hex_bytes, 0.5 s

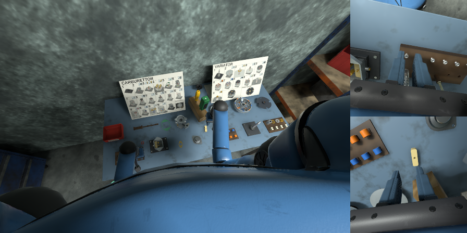R 239 827 375, 2 100 4, -100 2 1, 30. L -224 865 160, 0 100 1, -98 0 -21, 19. Base. Camera 931, 0 89 46, 100 0 0

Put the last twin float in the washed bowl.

8468CCA5C7CC85B84CAE68008047FC800800800CD7800800800
